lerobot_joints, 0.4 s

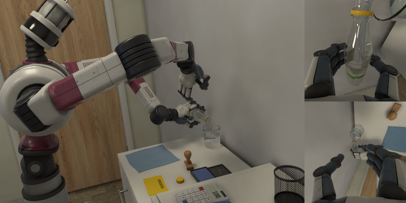R joints 127 29 66 89 -70 -44 -134, 687 -41 313, 38 45 -81, -90 -4 -44, 58, tips 0 -38 145, 23 37 147, 0 37 147, -23 37 146. L joints 105 16 39 84 12 69 -45, 785 201 124, 94 24 -26, -26 -2 -97, 51, tips 0 40 145, 23 -28 146, 0 -29 146, -23 -30 146. Torso joints 159. Camera 218 -1171 668, 23 93 -29, 95 -27 -12
{"right_j1.pos": 127.1, "right_j2.pos": 28.8, "right_j3.pos": 65.8, "right_j4.pos": 89.0, "right_j5.pos": -69.8, "right_j6.pos": -44.0, "right_j7.pos": -133.7, "right_grip.pos": 46, "right_thumb_x.pos": 0.0, "right_thumb_y.pos": -38.4, "right_thumb_z.pos": 145.0, "right_index_x.pos": 23.0, "right_index_y.pos": 37.2, "right_index_z.pos": 146.7, "right_middle_x.pos": 0.0, "right_middle_y.pos": 37.0, "right_middle_z.pos": 146.6, "right_ring_x.pos": -23.0, "right_ring_y.pos": 37.3, "right_ring_z.pos": 146.5, "left_j1.pos": 105.3, "left_j2.pos": 16.0, "left_j3.pos": 39.1, "left_j4.pos": 84.3, "left_j5.pos": 11.6, "left_j6.pos": 69.2, "left_j7.pos": -45.5, "left_grip.pos": 40, "left_thumb_x.pos": 0.0, "left_thumb_y.pos": 39.9, "left_thumb_z.pos": 144.8, "left_index_x.pos": 23.0, "left_index_y.pos": -28.0, "left_index_z.pos": 146.0, "left_middle_x.pos": 0.0, "left_middle_y.pos": -28.8, "left_middle_z.pos": 146.2, "left_ring_x.pos": -23.0, "left_ring_y.pos": -29.5, "left_ring_z.pos": 146.5, "t1.pos": 158.7}

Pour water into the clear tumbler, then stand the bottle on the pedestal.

{"right_j1.pos": 127.1, "right_j2.pos": 28.8, "right_j3.pos": 65.7, "right_j4.pos": 89.1, "right_j5.pos": -69.8, "right_j6.pos": -44.0, "right_j7.pos": -133.7, "right_grip.pos": 46, "right_thumb_x.pos": 0.0, "right_thumb_y.pos": -39.1, "right_thumb_z.pos": 144.9, "right_index_x.pos": 23.0, "right_index_y.pos": 37.4, "right_index_z.pos": 146.6, "right_middle_x.pos": 0.0, "right_middle_y.pos": 37.5, "right_middle_z.pos": 146.7, "right_ring_x.pos": -23.0, "right_ring_y.pos": 37.9, "right_ring_z.pos": 146.7, "left_j1.pos": 105.0, "left_j2.pos": 16.5, "left_j3.pos": 39.4, "left_j4.pos": 84.6, "left_j5.pos": 10.9, "left_j6.pos": 69.0, "left_j7.pos": -44.1, "left_grip.pos": 29, "left_thumb_x.pos": 0.0, "left_thumb_y.pos": 8.4, "left_thumb_z.pos": 136.1, "left_index_x.pos": 23.0, "left_index_y.pos": -12.9, "left_index_z.pos": 142.4, "left_middle_x.pos": 0.0, "left_middle_y.pos": -12.9, "left_middle_z.pos": 142.5, "left_ring_x.pos": -23.0, "left_ring_y.pos": -12.7, "left_ring_z.pos": 141.7, "t1.pos": 158.8}
